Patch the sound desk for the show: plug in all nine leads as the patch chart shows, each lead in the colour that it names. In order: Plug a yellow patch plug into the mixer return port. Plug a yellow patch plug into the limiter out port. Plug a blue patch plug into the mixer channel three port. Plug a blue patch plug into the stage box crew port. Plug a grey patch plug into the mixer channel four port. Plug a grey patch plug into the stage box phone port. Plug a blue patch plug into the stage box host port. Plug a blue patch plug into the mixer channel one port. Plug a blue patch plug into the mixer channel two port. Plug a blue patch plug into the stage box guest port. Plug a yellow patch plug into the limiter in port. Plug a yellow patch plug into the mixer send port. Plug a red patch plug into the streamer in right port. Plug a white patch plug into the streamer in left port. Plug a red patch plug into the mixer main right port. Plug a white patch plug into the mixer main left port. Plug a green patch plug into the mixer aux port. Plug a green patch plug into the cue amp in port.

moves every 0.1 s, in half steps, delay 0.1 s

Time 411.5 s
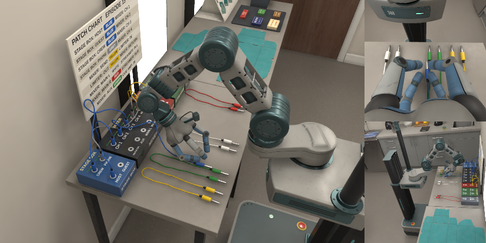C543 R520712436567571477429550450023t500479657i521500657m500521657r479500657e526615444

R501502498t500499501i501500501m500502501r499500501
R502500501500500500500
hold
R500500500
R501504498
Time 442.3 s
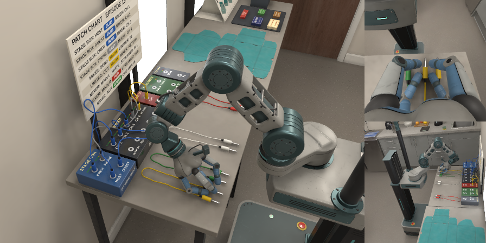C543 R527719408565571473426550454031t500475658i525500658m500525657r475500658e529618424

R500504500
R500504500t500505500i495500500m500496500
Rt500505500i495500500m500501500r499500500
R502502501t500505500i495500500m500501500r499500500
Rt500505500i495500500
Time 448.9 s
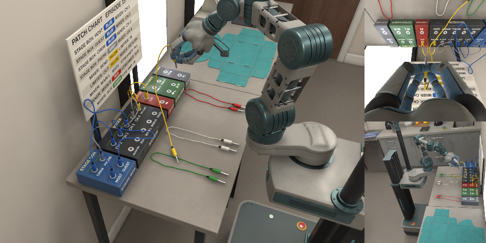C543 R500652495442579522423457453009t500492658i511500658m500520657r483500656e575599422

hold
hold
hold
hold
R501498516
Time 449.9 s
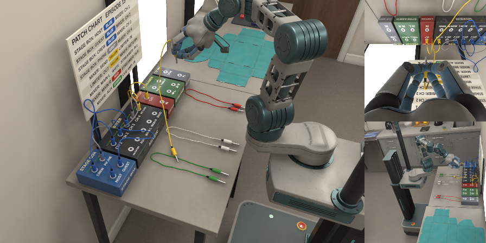C543 R501652503440577523424455453009t500492658i511500658m500519657r483500656e573598428

R488514516505500504500
R481530507505500504500
R477558498504500506500
R476580495506500507500
R477586492506500505500
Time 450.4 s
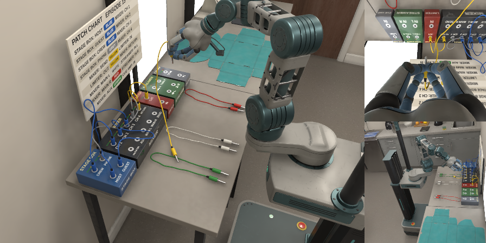C543 R497659507437574524426453451009t500492658i511500658m500519657r483500656e571598432

R479582492507500503500
R483572494505502503500
R487562494
R490556493
R490554493
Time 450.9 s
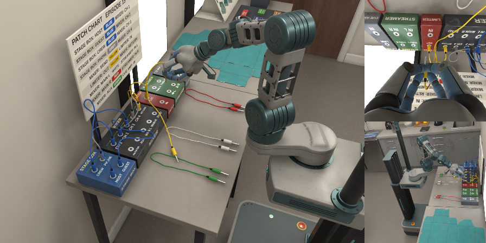C543 R491679506434570528428453449009t500492658i511500658m500519657r483500656e568598438

R489550495
R491548496
R493544497
R495538497
R496528498
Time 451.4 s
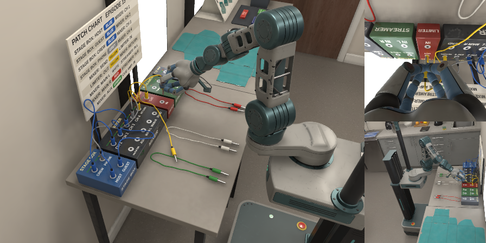C543 R488693505435570528428453449009t500492658i511500658m500519657r483500656e563599446

R498518499
R500508500
hold
R500500500
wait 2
R500502500
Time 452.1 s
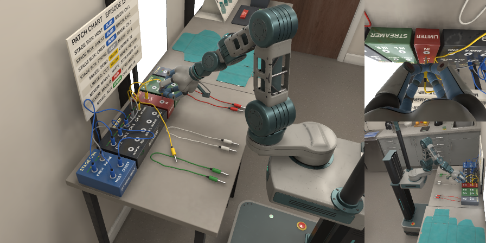C543 R488697504435570528428453449009t500492658i511500658m500519657r483500656e561600449

R500506500
R497510501
R497512501
R498510499
R500506500
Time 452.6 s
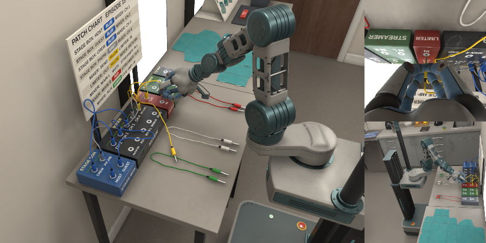C543 R487699504435570528428453450009t500492658i511500658m500519657r483500656e560600450

R500502500
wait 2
R500502500
R499504502
R499506502
R500508500
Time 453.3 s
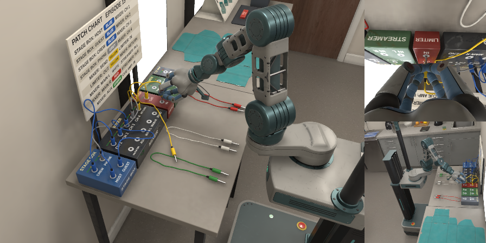C543 R487700504435570528428453449009t500492658i511500658m500519657r483500656e559600451

R501510498
R500510500
R500508500
R500508500
R500510500
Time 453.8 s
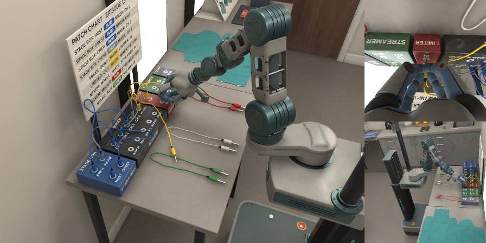C543 R487703505435570528428453449009t500492658i511500658m500519657r483500656e558601453

R500510500
R500510500500498500500
R500500500500500500500
hold
hold
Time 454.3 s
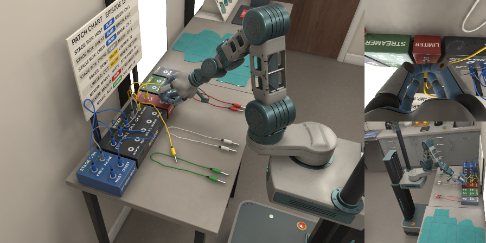C543 R487704504434570528428452449008t500492658i511500658m500519656r483500656e558601454

hold
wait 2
Rt500507496i488500493r508500496
Rt500501497i495500495m500494497r504500497
Rt500492499i505500498m500499500r499500500
Rt500487500i510500500m500502501r496500501
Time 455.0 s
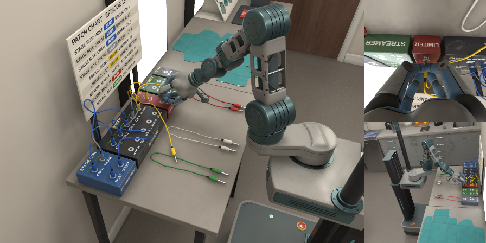C543 R487704504434570528428453449011t500489656i512500657m500520657r482500656e558601454

Ri509500501m500502501r496500502
Ri507500501m500502501r496500502
hold
Rr498500500
R498496499r498500500
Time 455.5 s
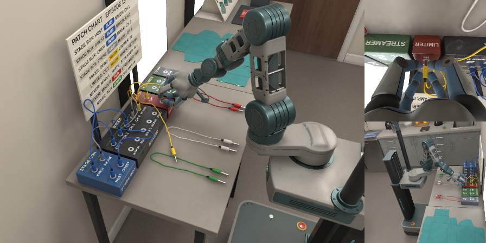C543 R487704504434570528428453449024t500479657i522500657m500522658r478500658e558601454

R497486501m500501500r499500500
R497480501r501500500
R495482502m500500499
R494488504
Rm500499500
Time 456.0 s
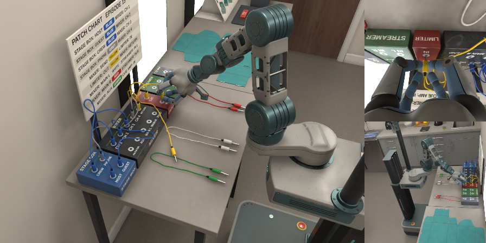C543 R486700505434570528428453449025t500478657i522500657m500522657r478500658e559601452

hold
Rt500502500i498500500m500498500r503500499
Rt500505500i495500500m500495500r506500500
Rm500495500
Rt500505500i495500500m500495500r505500500
Rt500505500i495500500m500495500r506500500
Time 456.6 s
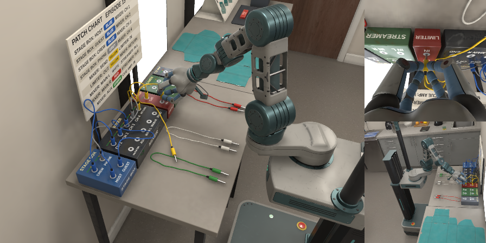C543 R486700505434570528428453449016t500483657i518500657m500518657r483500658e559601451

Rt500505500i495500500m500497500r506500500
Rt500505500i495500500m500500499r500500499
Rt500505500i499500500m500500499r500500499
Rt500502499i496500498m500494498r508500497
R498500499t500504497i491500495m500489496r513500495
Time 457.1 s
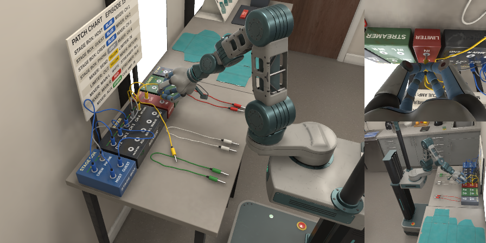C543 R486700505434570528428453449010t500489658i514500658m500518658r484500658e559600451

Rt500505497i490500495m500487495r513500495
Rt500506497i490500495m500487494r513500494
Rt500506497i489500495m500486494r514500493
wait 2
R500502500
R499508502
R499514502t500506497i489500494m500485492r516500492
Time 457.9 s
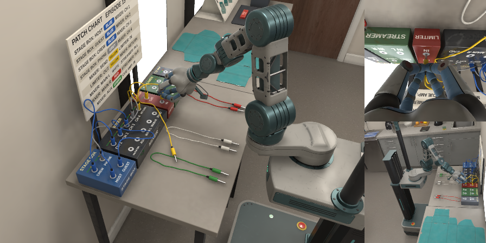C543 R486699505434570528428453449006t500490657i511500657m500516659r486500658e559600451

R500514500t500507496i487500493m500484491r517500491
R500510500t500508495i486500492m500482490r519500490
R500510500
R499514502
R500516500
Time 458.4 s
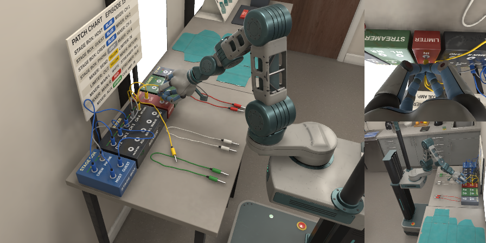C543 R486701505434570528428452449005t500492656i510500657m500515658r486500658e558601453

R500516500
Rt500504498i491500495m500487493r514500493
R499512502t500505498i490500494m500485492r516500492
R500514500i488500493r517500491
R500514500t500507497i487500493m500483491r518500490
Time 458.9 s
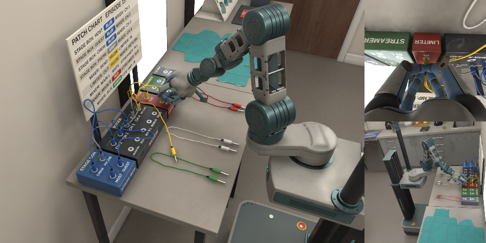C543 R486703505434569528428452449005t500492656i510500657m500516658r486500659e558602454

R498514499
R498514499
R497514501t500503498i492500496m500487494r514500493
R499514502t500502499i494500497m500490495r511500495
R499516502
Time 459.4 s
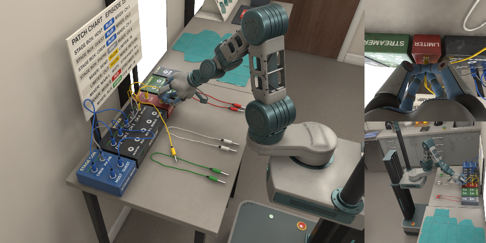C543 R486704505434569528428452449005t500492656i510500656m500516658r486500659e557602456

R500518500
hold
R498520499
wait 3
R500514500
R500508500
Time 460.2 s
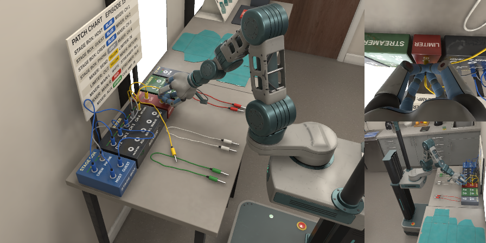C543 R486705505433569529429452449006t500492656i510500656m500516658r486500659e557602456

R497502501
R498498499
hold
R497500501500498500500m500488495r513500494
Rt500504498i492500496m500487494r514500493
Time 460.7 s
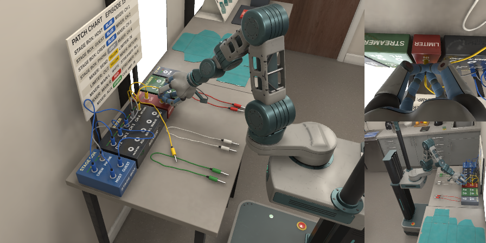C543 R486704505434570528428453449006t500491656i510500657m500516658r486500659e557602455

Ri490500495m500486493r515500492
R500500500t500505497i489500494m500485492r516500491
R500498500t500506497i488500494m500484492r517500491
Ri489500494
R500496500t500504498i491500495m500487493r514500493
R499494502
hold
